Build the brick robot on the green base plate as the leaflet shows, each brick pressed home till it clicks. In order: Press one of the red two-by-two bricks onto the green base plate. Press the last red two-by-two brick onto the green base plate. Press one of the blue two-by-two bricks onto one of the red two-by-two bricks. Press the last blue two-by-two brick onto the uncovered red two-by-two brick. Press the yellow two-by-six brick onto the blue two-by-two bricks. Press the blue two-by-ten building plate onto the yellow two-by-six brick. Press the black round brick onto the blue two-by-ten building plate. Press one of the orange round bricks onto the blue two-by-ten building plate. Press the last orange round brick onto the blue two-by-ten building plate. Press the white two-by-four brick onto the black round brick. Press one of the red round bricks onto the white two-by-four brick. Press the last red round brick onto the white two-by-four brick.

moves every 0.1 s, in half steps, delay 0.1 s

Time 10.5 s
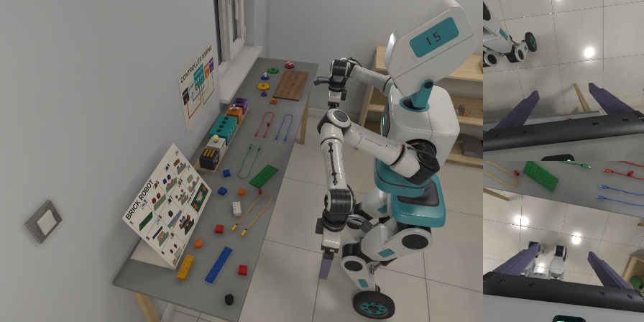C542 R592726560500600500527500596128e618691623 L559737396500600500473500404128e569662470

hold
R500496500 L500496500
R500484500e500484500 L500484500e500484500
R500466500e500466500 L500468500e500466500
R500454500e500456500 L500454500e500456500
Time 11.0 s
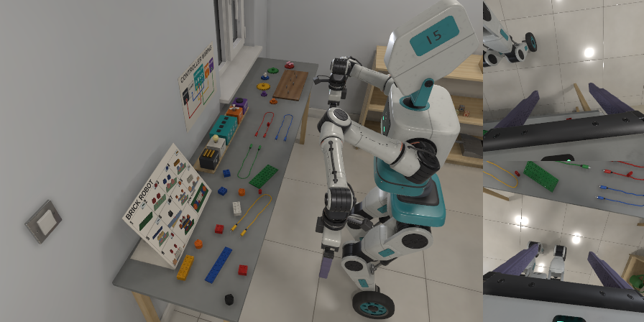C542 R592722560500600500527500596128e618687623 L558734396500600500473500404128e569659470

R500446500e498452498 L500446500e502454500
R500452500e498456498 L500452500e502456500
R500462500e500460500 L500460500e500460500
R500464500e500462500 L500462500e500462500
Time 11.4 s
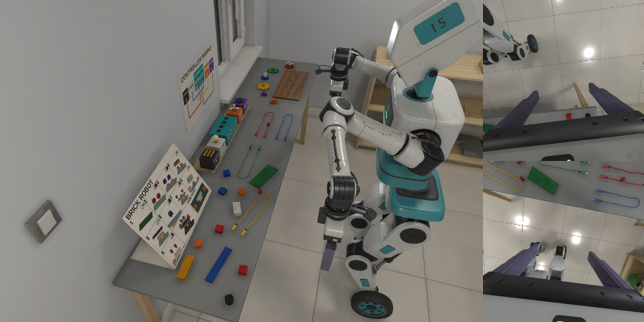C542 R592712560500600500527500596128e618678622 L559723396500600500473500404128e569649470

R500464500e500464500 L500464500e500464500
R500464500e500464500 L500464500e500464500
R500464500e500464500 L500464500e500464500
R500470500e502468502 L500472500e498466500
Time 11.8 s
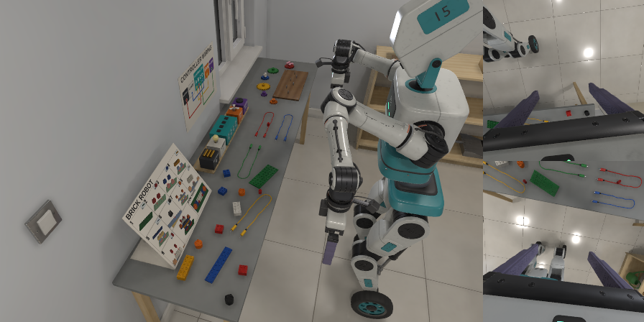C542 R592704560500600500527500596128e618670622 L559715396500600500473500404128e569641470

Re502478502 L500486500e496476500
R500498500
hold
hold
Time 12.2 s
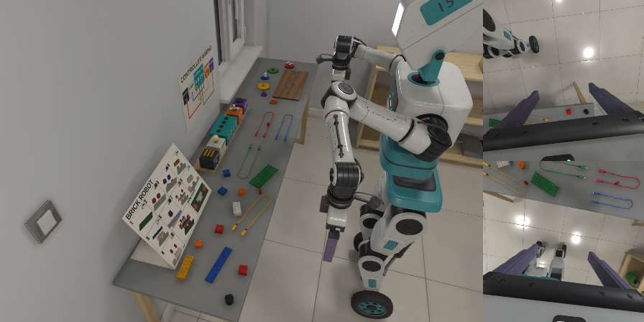C542 R592702560500600500527500596128e618667623 L559714396500600500473500404128e569638470

hold
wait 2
L500498498
L501498494498498498500
L503496490496496498500e496514504
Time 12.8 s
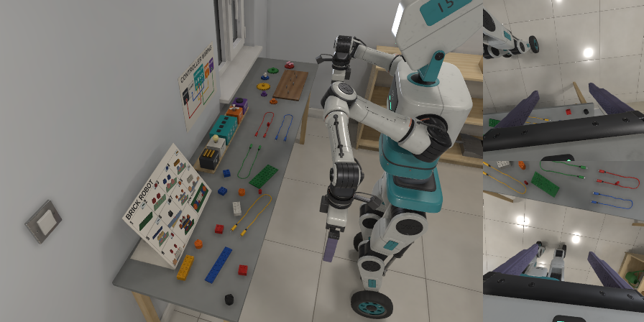C542 R592702560500600500527500596128e618667623 L559713395500600500474500404128e569638470

L505496487494496499500e495520507
L506494485492496499500e495520509
L506492483490496497500e495522509
L506490481488496497500e495528509
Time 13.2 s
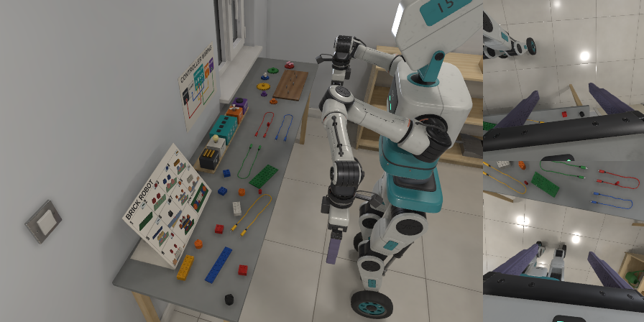C542 R592702560500600500527500596128e618667623 L560712392502600493477494403128e567643471

L508488479488494497500e493532509
L508486477486494497500e493536507
L505482475484494498500e493540509
L503480476481494496500e493548509
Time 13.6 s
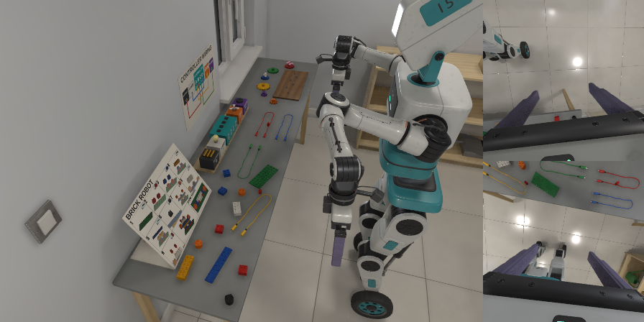C542 R592702560500600500527500596128e618667623 L561709387504598483481484403128e566651473

L502478478481496496500e495546511
L500476480480498498500e497552512
L498474480478498498500e499556514
L494472485476498497500e499562510
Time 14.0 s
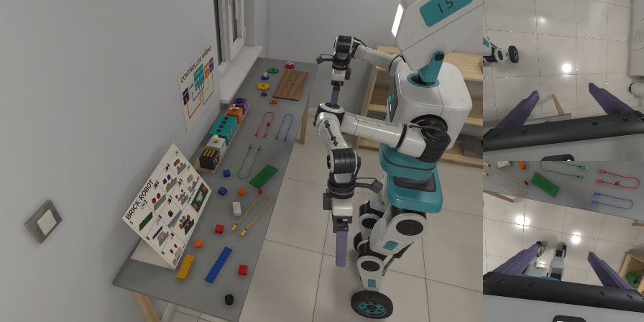C542 R592702560500600500527500596128e618667623 L561703382507594468483469406128e565662476

L489470489476500497500e503568510
L485470494474502497500e507566509
L480472500474504497500e511570511
L473472509474508499500e515570510
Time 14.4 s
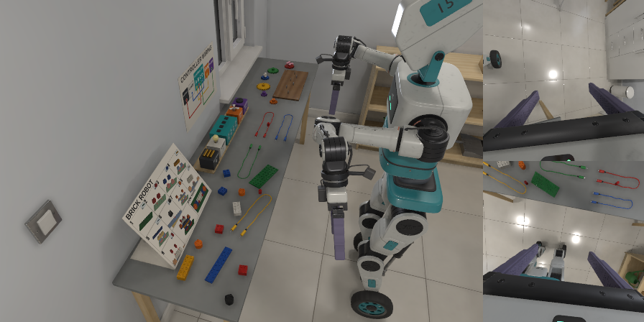C542 R592702560500600500527500596128e618667623 L558697381508586450481452414128e567677478

L470476517474510499500e521574512
L464480526474512497500e525576509
L459486534476516497500e531578509
L454494545475520495500e537578508
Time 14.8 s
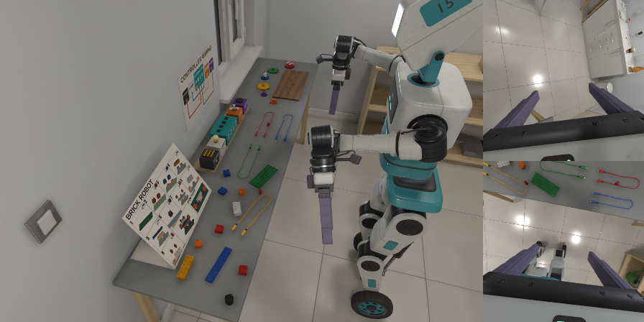C542 R592702560500600500527500596128e618667623 L550692387504574433472437428128e572694481

L450504558477526494500e545580507
L443516570479532490500e549578505
L436532583482538486500e555574502
L430554598486546481500e562574500
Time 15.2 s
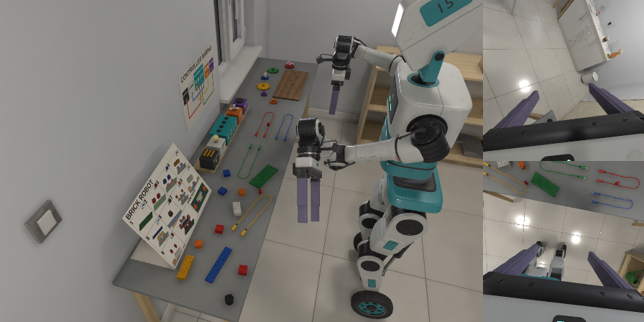C542 R592702560500600500527500596128e618667623 L538695402492562422453429448128e583711482

L427578612492554479500e568572495
L423604627498562478500e567570485
L425616625506560483500e560562474
L435606605518550496500e542548461
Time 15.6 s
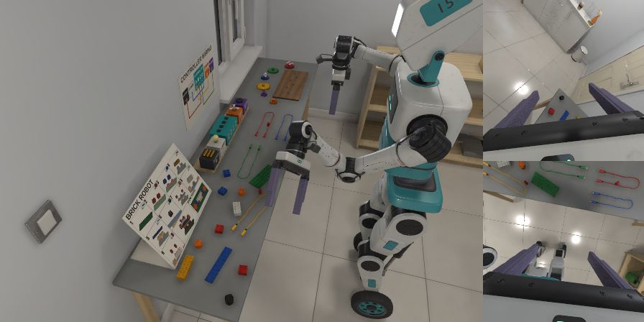C542 R592702560500600500527500596128e618667623 L522716428469562428426436477128e598726479

L444580584529536509500e523534453
L451552566538524520500e509526447
L453526551545514527500e498520440
L454502545550508533500e491514435
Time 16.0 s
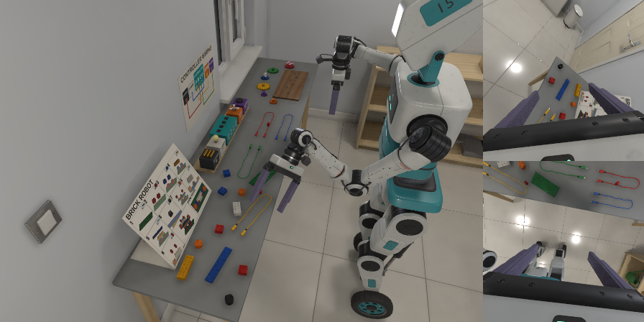C542 R592702560500600500527500596128e618667623 L511729444448572453430433475128e601732468

L458482543552504533500e489508433
L466468544553502531500e487502431
L475458549555504528500e485498429
L486450554555508522500e484496427
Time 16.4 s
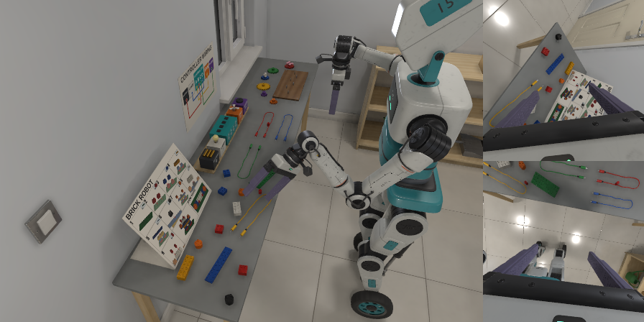C542 R592702560500600500527500596128e618667623 L505724455431571483444434450128e598733453

L498446559552510517500e484490425
L513442563549514511500e484484425
L529444567545518505500e484480425
L545446570538522500500e482476425
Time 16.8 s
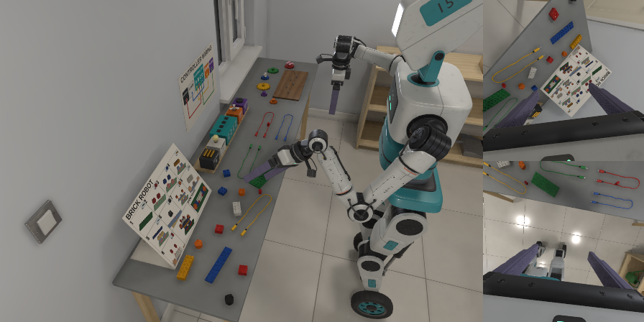C542 R592702560500600500527500596128e618667623 L508714469426566514443450435128e595731438

L560452570530526495500e482470425
L575462567523530490500e482462425
L589474563514532484500e480454428
L599486560504536481500e477446430
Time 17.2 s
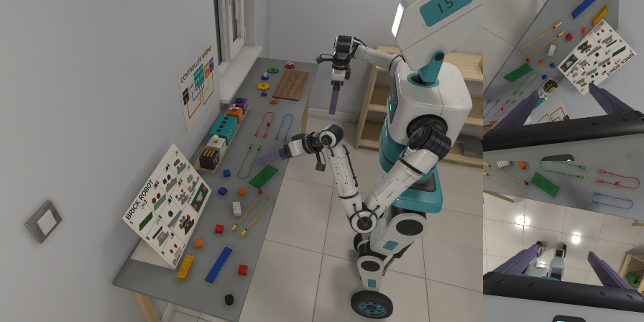C542 R592702560500600500527500596128e618667623 L524707484437567539427466441128e592723422

L608500555496538478500e473434432
L605514543486538477500e467424437
L584524529478536480500e465422451
L554528516476530486500e470428465
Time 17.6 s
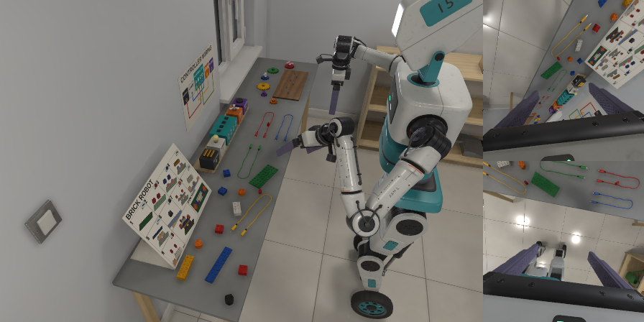C542 R592702560500600500527500596128e618667623 L546711493461580545409474467128e585708410

L531528507479522490500e475434472
L518528498479518492500e478438478
L511530489479514492500e482440482
L508530481481510492500e490446479
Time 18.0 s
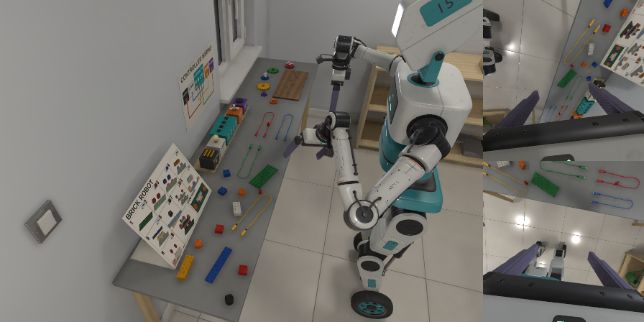C542 R592702560500600500527500596128e618667623 L551718493472589535404477484128e580695405

L505532475481508492500e494450479
L505532469481504492500e494452485
L502530466483502492500e498454484
L502528462485500492500e502458484
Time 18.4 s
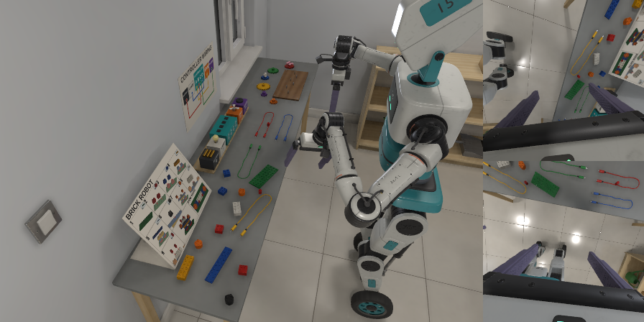C542 R592702560500600500527500596128e618667623 L552725487479595523402481491128e579685401

L502526460485498492500e504460481
L502526458487496489500e506464483
L500524458489496489500e508466483
L500522458489494491500e510472481
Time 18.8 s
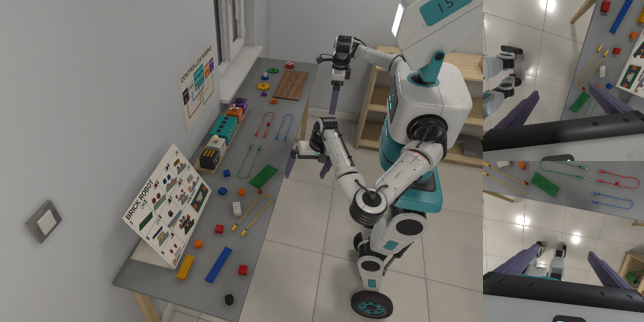C542 R592702560500600500527500596128e618667623 L552731478486598513401487490128e581677397

L502518458489494493500e510470483
L504518459491492493500e512474483
L502516464493492493500e511480487
L502514466495492492500e511482489
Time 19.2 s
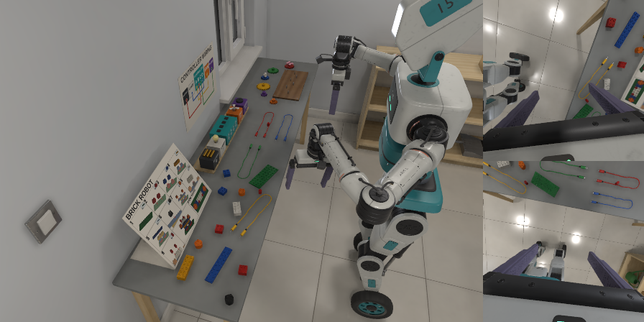C542 R592702560500600500527500596128e618667623 L553735469491599506401492485128e583671394

L503512468495492492500e509482491
L503512470495494492500e507484493
L503510472495494494500e507486493
L503510474498494496500e511488489
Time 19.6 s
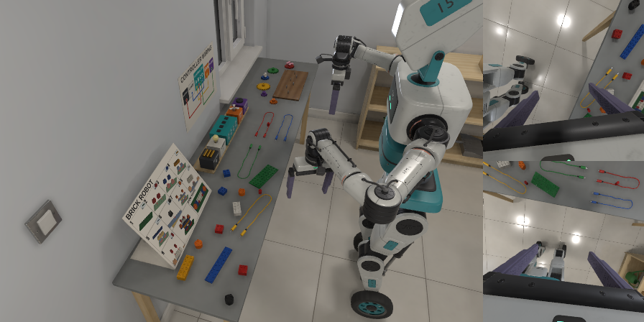C542 R592702560500600500527500596128e618667623 L553737462496600502402497481128e585668392

L504508477498494496500e509492491
L502506482498494496500e505496493
L503506486498496496500e504496496
L503506488500496496500e503496494
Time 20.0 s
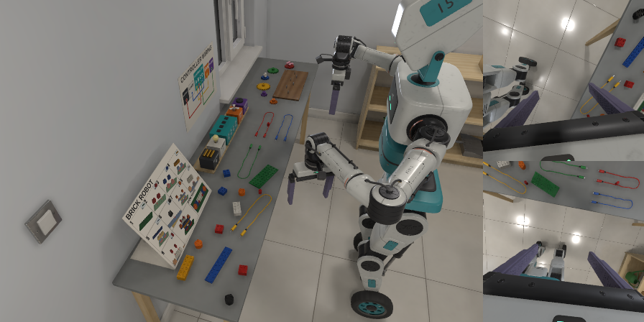C542 R592702560500600500527500596128e618667623 L554739458499600500403499477128e587667390

L501504490e504496498
L501502494e502498498
Le500498500
hold
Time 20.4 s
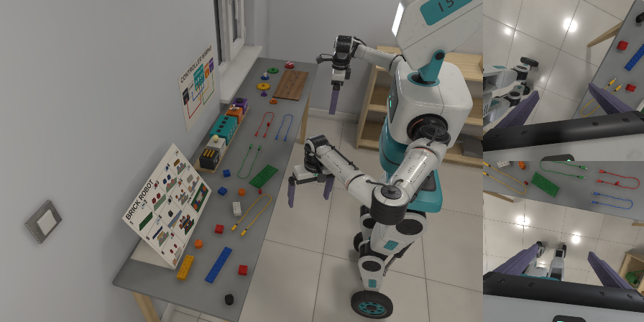C542 R592702560500600500527500596128e618667623 L554740457500600500403500475128e588666389

hold
R510500515e520492516 L500500500500500500460e500502500
R522500536e544480536 L500500500500500500460
R536500559e576468554 L500500500498500500460
R546500576e603460562 Le498498502
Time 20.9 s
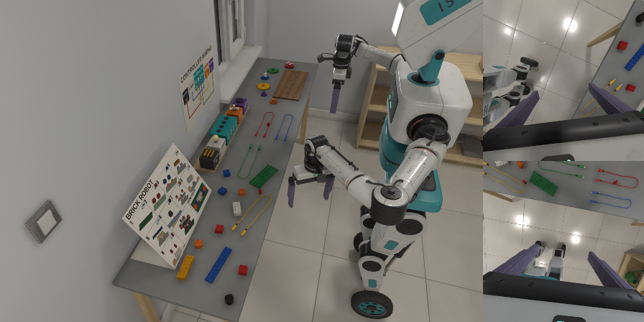C542 R595702565500600500527500596128e628663630 L554740457500600500403500475126e588666389

R549498583e617468558 L500498500500500500460
R551498585e615488546 L500498500500500500460
R551500585e610506535 L502502500500500500475
R551502585
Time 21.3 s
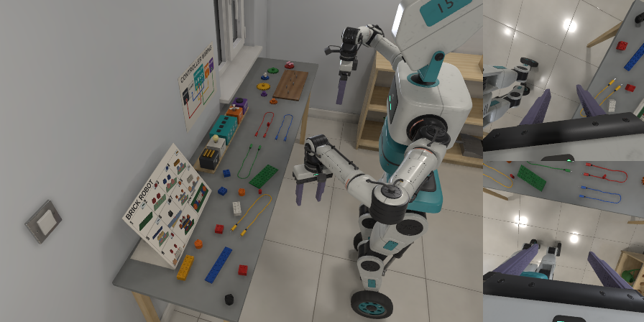C542 R606702583499600500527501596128e653660640 L554740457500600500403500475052e588666389

R553502585 L500500500
R553502585
R551502585
R547500586
